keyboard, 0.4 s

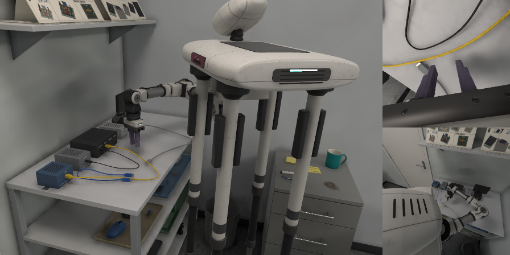R -242 604 1330, 5 100 -7, -66 8 74, 35. Base. Camera 686, 2 36 93, 100 -4 0

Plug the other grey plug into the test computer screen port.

> d32 f8 s17 k1 q12 l1 x3
